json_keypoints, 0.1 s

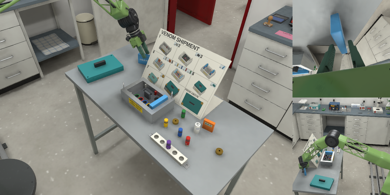R 1081 218 62, 34 -29 -89, 65 76 0, 38. Base. Camera 721 -900 818, 22 70 -68, 95 -31 -1
{"arm": {"points": [1039.8, 253.0, 168.9, 1062.1, 195.5, 61.9, 1100.1, 239.9, 61.9]}, "base": [0.0, 0.0, 0.000]}

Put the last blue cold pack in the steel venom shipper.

{"arm": {"points": [1042.3, 251.2, 162.9, 1064.6, 193.6, 55.9, 1102.6, 238.0, 55.9]}, "base": [0.1, -0.1, 0.000]}
